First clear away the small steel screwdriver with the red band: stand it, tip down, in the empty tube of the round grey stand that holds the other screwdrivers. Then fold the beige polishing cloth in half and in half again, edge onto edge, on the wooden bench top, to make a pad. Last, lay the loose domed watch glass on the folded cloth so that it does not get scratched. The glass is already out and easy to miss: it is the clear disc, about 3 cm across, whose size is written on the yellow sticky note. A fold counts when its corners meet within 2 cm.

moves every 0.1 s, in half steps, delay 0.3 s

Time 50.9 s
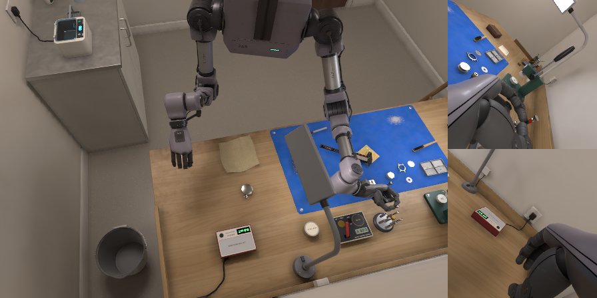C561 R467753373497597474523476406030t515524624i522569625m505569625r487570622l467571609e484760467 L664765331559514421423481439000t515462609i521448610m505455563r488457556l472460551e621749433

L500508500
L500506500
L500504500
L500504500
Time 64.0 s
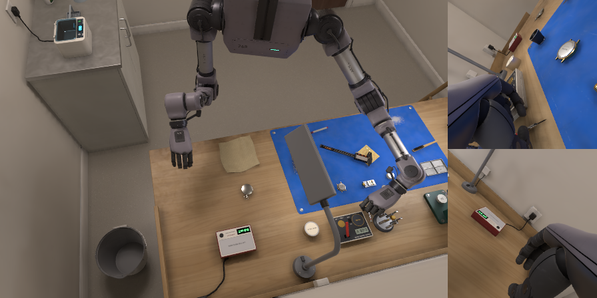C561 R467753373497597474523476406030t515524624i522569625m505569625r487570622l467571609e484760467 L653793337494593464593519532005t515468609i522439610m505457574r489460566l473463559e646729429

L502508501
L500508500
L498506499
L500506500
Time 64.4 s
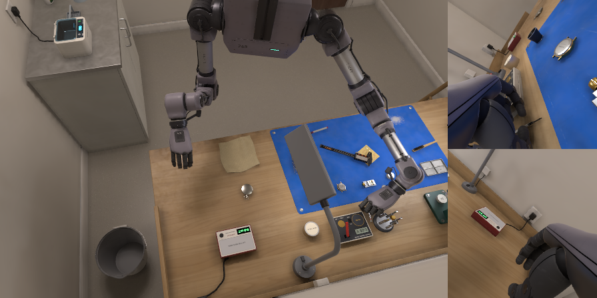C561 R467753373497597474523476406030t515524624i522569625m505569625r487570622l467571609e484760467 L653794337494593464593519532005t515468609i522439610m505457574r489460566l473463559e645730428

L500508500
L500500500
hold
hold
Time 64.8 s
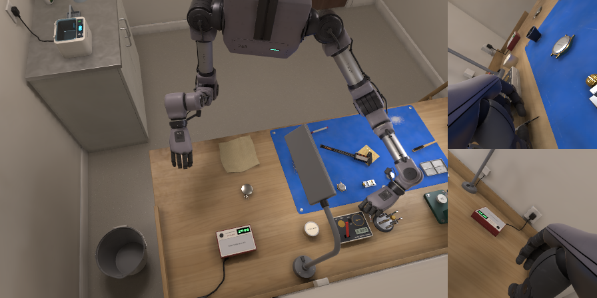C561 R467753373497597474523476406030t515524624i522569625m505569625r487570622l467571609e484760467 L653795337494593464593519532004t515467608i522439610m505457574r489460566l473463559e645730428

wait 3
Lt501498500i500502500
Lt500495500i499505500
Li499505500
Lt500496500i500506500
Lt500497500i499506500
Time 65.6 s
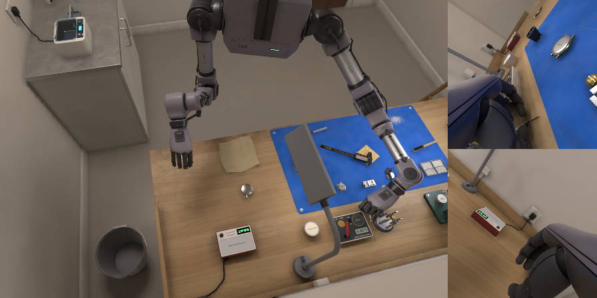C561 R467753373497597474523476406030t515524624i522569625m505569625r487570622l467571609e484760467 L653795337494593464593519532003t515467608i522440610m505457574r489460566l473463559e645730427

Lt500497500i499506500
Lt500497500
Lt501499499i500502498
Lt501496497i500504496m500500498r500499498l500499499
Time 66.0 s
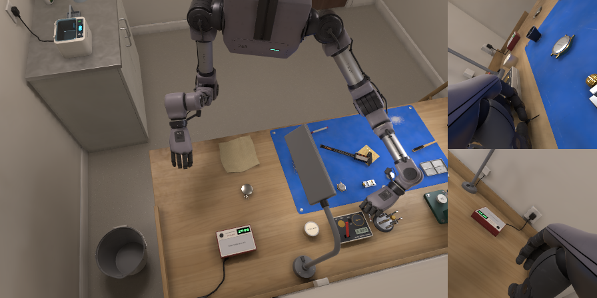C561 R467753373497597474523476406030t515524624i522569625m505569625r487570622l467571609e484760467 L653795337494593464593519532000t515462609i521448610m505457574r489460566l473463559e645730427

Lt501494496i499506495m500500497r500500497l500500497
Li500505496m500500497
Lt501493496i500506497m500500497r500500497l500500498
L500496500m500500497r500500497l500500498
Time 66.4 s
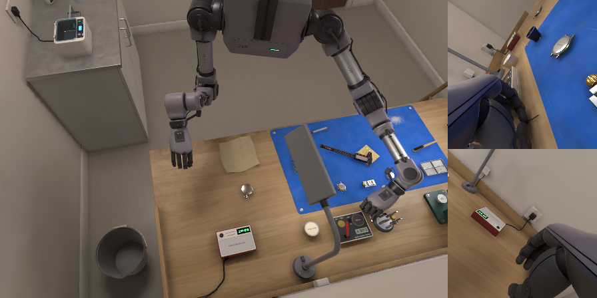C561 R467753373497597474523476406030t515524624i522569625m505569625r487570622l467571609e484760467 L653795337494593464593519532000t515463609i521449610m505457573r489460565l473462559e645730427

L500490500m500500497l500500498
L502486501m500500497r500500497l500500498
L501482503
L500478504m500500497r500499497l500499498
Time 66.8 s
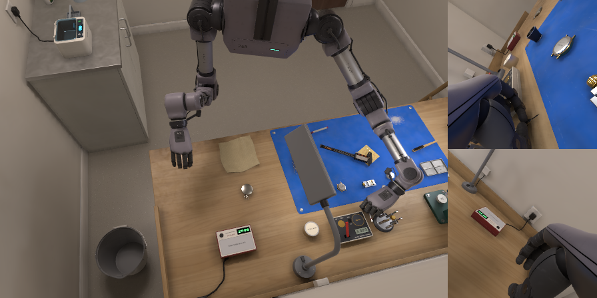C561 R467753373497597474523476406030t515524624i522569625m505569625r487570622l467571609e484760467 L653795337494593464593519532000t515462609i521449610m505457569r489460561l473462556e645730428

L498476508
L498474512m500500497l500499498
L497472514m500499498r500499499
L496474516
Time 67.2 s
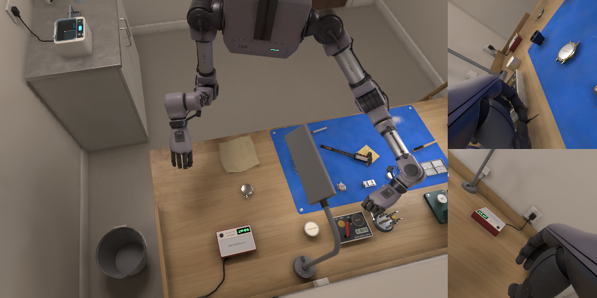C561 R467753373497597474523476406030t515524624i522569625m505569625r487570622l467571609e484760467 L653791338494593464593518532000t515462609i521449610m505457566r488459558l473462553e647730430

L496478516m500499499r500499499l500499499
L498488512
hold
hold
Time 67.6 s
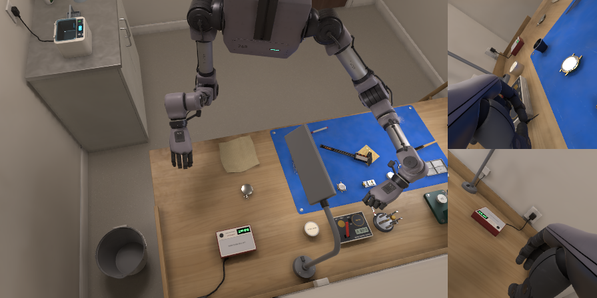C561 R467753373497597474523476406030t515524624i522569625m505569625r487570622l467571609e484760467 L652785341494593464593518532000t515462609i521449610m505456563r488458556l473461552e652729437

hold
L497500510500506500500
L492500523500512500500
L490500535500520500500
L487498543502524501500
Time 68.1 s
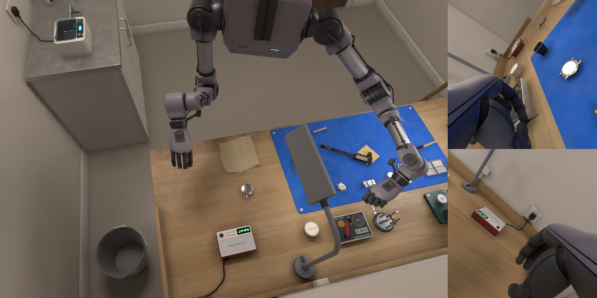C561 R467753373497597474523476406030t515524624i522569625m505569625r487570622l467571609e484760467 L652784342494593464593519532000t515462609i521449610m505455563r488458556l472460551e654728440

L485498551502528501500
L481498558503534499500
L481498563503536499500
L479498562502536501500
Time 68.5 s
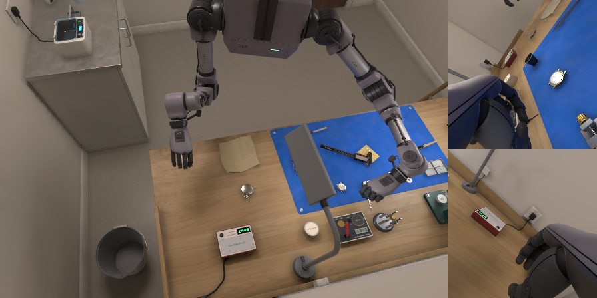C561 R467753373497597474523476406030t515524624i522569625m505569625r487570622l467571609e484760467 L649784349489593465596518520000t515462609i521449610m505455563r488458556l472460551e656727443

L480498565502536501500
L481500563503536499500
L479500562503536499500
L479498562502536501500
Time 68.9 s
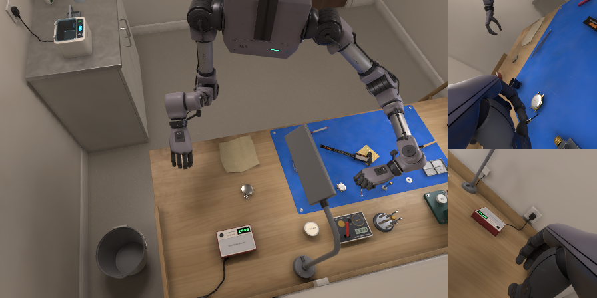C561 R467753373497597474523476406030t515524624i522569625m505569625r487570622l467571609e484760467 L645784362482593469598518495000t515462609i521449610m505455563r488458556l472460551e660724448

L481498563503536499500
L481502558503532499500
L486520542502524501500
L490538526502516501500
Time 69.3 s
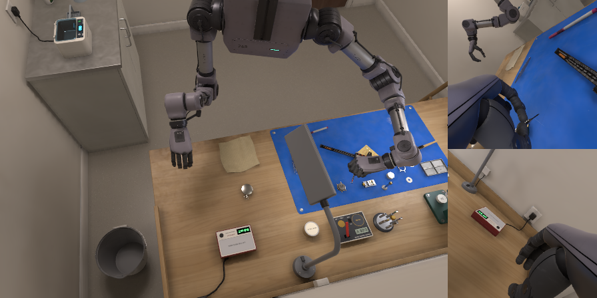C561 R467753373497597474523476406030t515524624i522569625m505569625r487570622l467571609e484760467 L640783376475594476594517470000t515462609i521449610m505455563r488458556l472460551e663721453

L494540510
L499530502
L502516501
L500506500
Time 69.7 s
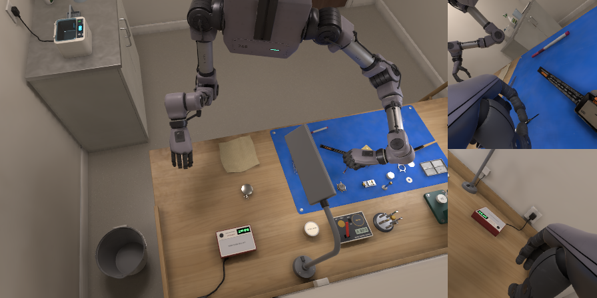C561 R467753373497597474523476406030t515524624i522569625m505569625r487570622l467571609e484760467 L637787385471594482587517454000t515462609i521449610m505455563r488458556l472460551e663723455

hold
hold
hold
L500504500
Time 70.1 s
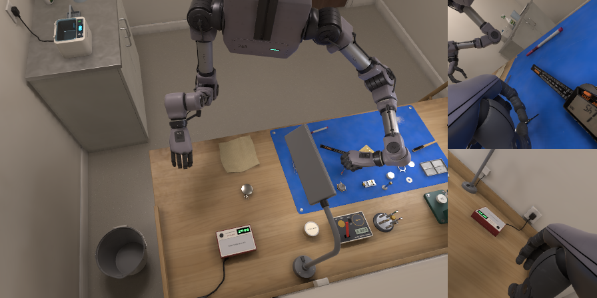C561 R467753373497597474523476406030t515524624i522569625m505569625r487570622l467571609e484760467 L637792386471594482587518453000t515462609i521449610m505455563r488458556l472460551e660726455

L500510500
L500510500
L500508500
L502506501
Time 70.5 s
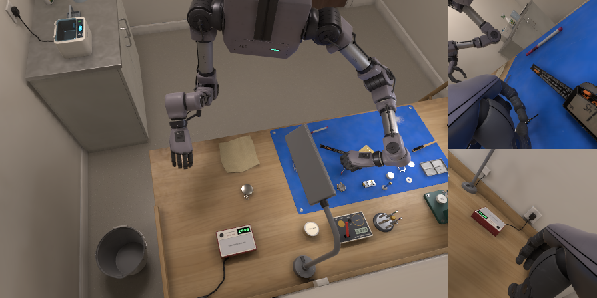C561 R467753373497597474523476406030t515524624i522569625m505569625r487570622l467571609e484760467 L637792386471594482587518453000t515462609i521449610m505455563r488458556l472460551e660726455

L500506500
L500508500
L500508500
L500506500
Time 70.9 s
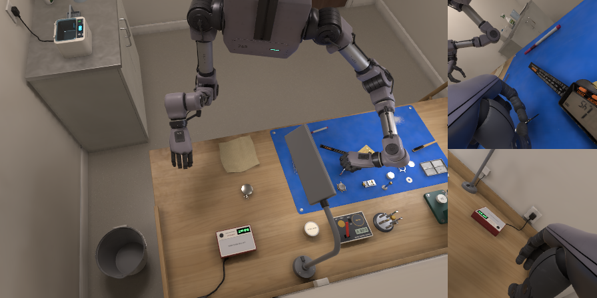C561 R467753373497597474523476406030t515524624i522569625m505569625r487570622l467571609e484760467 L637794386471594482587518453000t515462609i521449610m505455563r488458556l472460551e659728455

L500500500
hold
hold
hold
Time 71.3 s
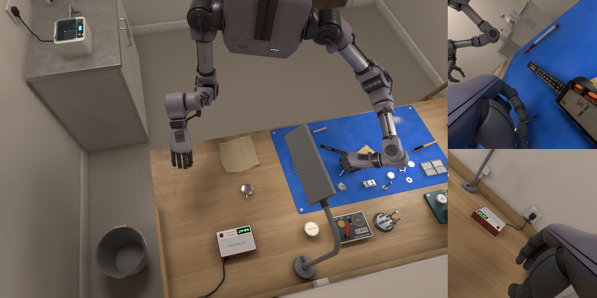C561 R467753373497597474523476406030t515524624i522569625m505569625r487570622l467571609e484760467 L637795386471594482587518453000t515462608i521449610m505455563r488458556l472460551e658729454

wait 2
Lt501494497i500504498r500499500
Lt501498499i500502499
Lt500501500i500499500r500501500
Lr500501500
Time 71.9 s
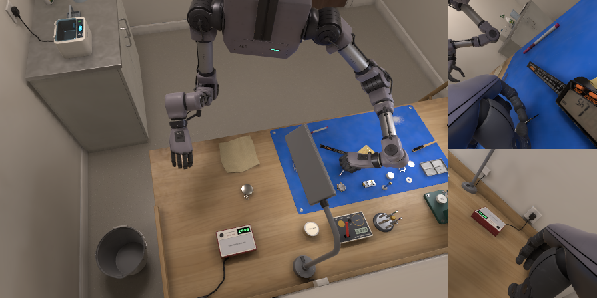C561 R467753373497597474523476406030t515524624i522569625m505569625r487570622l467571609e484760467 L637795386471594482587518453000t515462609i521449610m505455563r488458556l472460551e658729454

Lt500501500
Lt500502500i500498500
Lt500505500i500493500m500501505r500501504l500501504
Lt500507500i501491500m500502507r500502506l501502505
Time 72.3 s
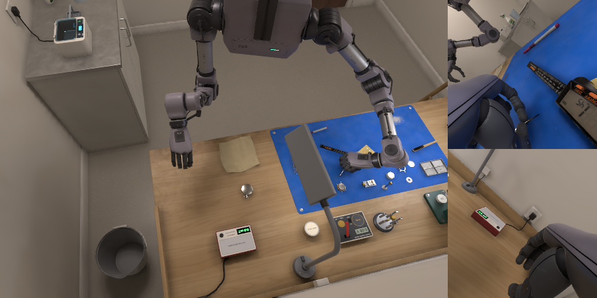C561 R467753373497597474523476406030t515524624i522569625m505569625r487570622l467571609e484760467 L637795386471594482587518453000t515463609i521448610m505455563r488458556l472460551e658729454

Lt500505500m500502508r500501508l501502506
Lm500500506r500501506l500501504
Lm500499504r500500504l500500503
Lt501502500
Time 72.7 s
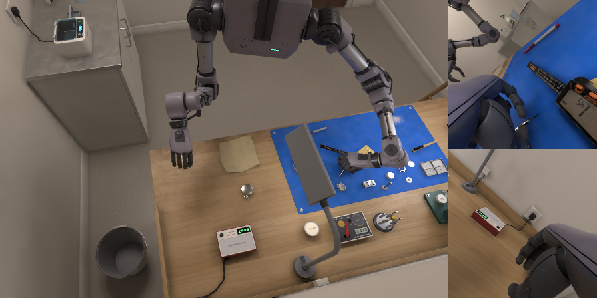C561 R467753373497597474523476406030t515524624i522569625m505569625r487570622l467571609e484760467 L637795386471594482587518453004t515468608i522441610m505457568r489460560l473462555e658729454

hold
Lm500500501l500500501
hold
L500492500t500501501
L500484500
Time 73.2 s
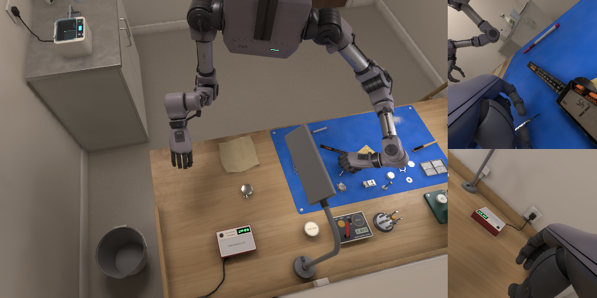C561 R467753373497597474523476406030t515524624i522569625m505569625r487570622l467571609e484760467 L637795386471594482587518453007t516470608i522439610m505457574r489460566l473462559e658729454

L500476500t500499500
L500470500500502500500t500498500
L498452495497508494500
L496440491494514483500t500498500
L497450489502504464500
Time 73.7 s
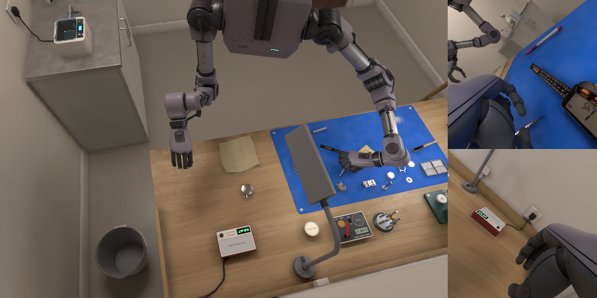C561 R467753373497597474523476406030t515524624i522569625m505569625r487570622l467571609e484760467 L637792386471594482587517453008t516471609i522438610m505457574r489460566l473462560e660727455

L499472490511484447500
L495488488511464442500
L492496486506450448500
L491500488502442455500
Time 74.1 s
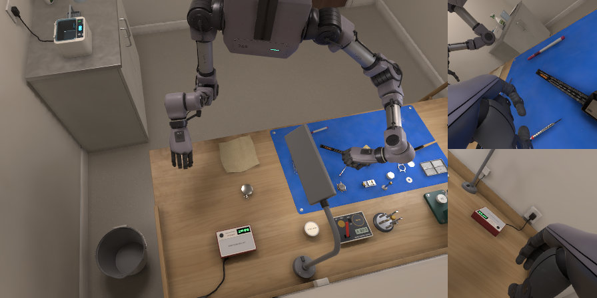C561 R467753373497597474523476406030t515524624i522569625m505569625r487570622l467571609e484760467 L637782384484597482585505448006t516468608i522438610m505457574r489460566l473462560e665720455

L490500490498436462500
L491500491492432468500
L495500493490430472500
L496500495489428478500
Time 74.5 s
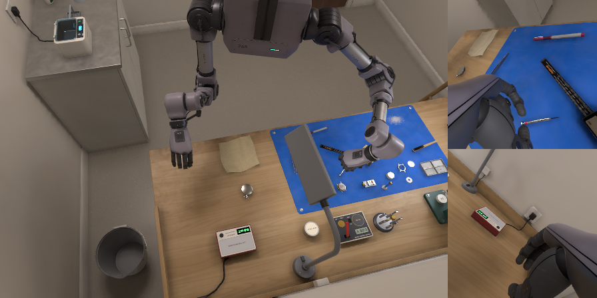C561 R467753373497597474523476406030t515524624i522569625m505569625r487570622l467571609e484760467 L638780382526596491593472478005t516468608i522438610m505457574r489460566l473462560e660727457

L497502496489430483500
L502502497485428485500
L503502495484428487500
L502500497483428490500
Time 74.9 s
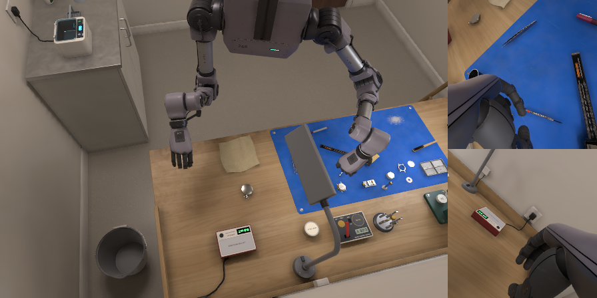C561 R467753373497597474523476406030t515524624i522569625m505569625r487570622l467571609e484760467 L637779381546588505585454527005t516468608i522438610m505457574r489460566l473462560e653735460

L501500498480430491500
L500498500479430493500
L497496501475430495500
L497492501474432497500
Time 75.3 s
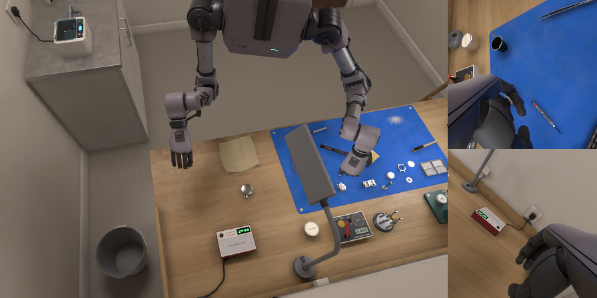C561 R467753373497597474523476406030t515524624i522569625m505569625r487570622l467571609e484760467 L638779380547586521553453570005t516468608i522438610m505457574r489460566l473462560e645743462

L497490501472432496500
L499492502472430496500
L501494503471432498500
L504500505470432497500
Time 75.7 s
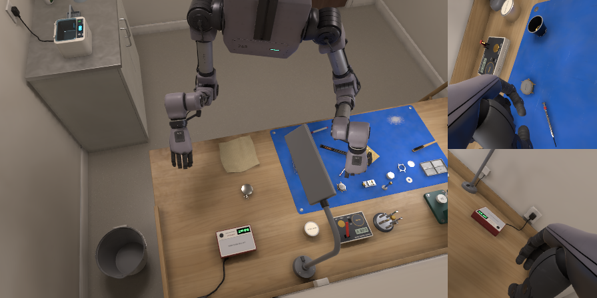C561 R467753373497597474523476406030t515524624i522569625m505569625r487570622l467571609e484760467 L637778380537589528509467594005t516468608i522438610m505457574r489460566l473462560e637749466

L508508507471432495500
L505518507473432494500
L503524506476432494500
L501532507478434490500
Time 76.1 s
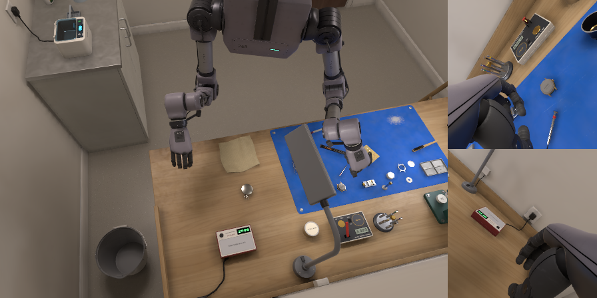C561 R467753373497597474523476406030t515524624i522569625m505569625r487570622l467571609e484760467 L637777381525594524459488591005t516468608i522438610m505457574r489460566l473462560e626755468

L498534508482440488500
L493530508485454490500
L493522505489468491500
L496512503494484494500
